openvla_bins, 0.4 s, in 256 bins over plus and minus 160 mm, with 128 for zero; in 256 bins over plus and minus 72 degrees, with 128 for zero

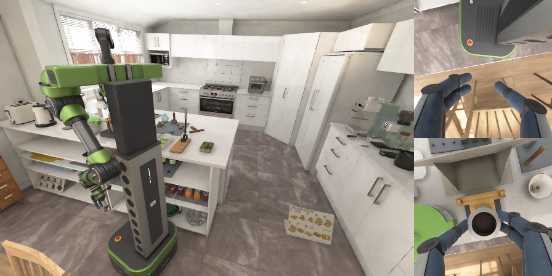R -919 -318 1623, 7 78 62, 94 17 -31, 46, tips 0 -30 144, 12 32 146, -12 33 147. L -669 448 1106, -4 90 43, 86 25 -44, 40, tips 0 29 145, 12 -28 146, -12 -28 146. Base. Camera 1675, 4 -90 -44

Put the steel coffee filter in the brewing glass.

127 130 128 128 128 128 62 128 128 128 128 128 128 128 128 128 128 128 128 128 128 128 81 128 128 128 128 128 128 128 128 128 128 128 128
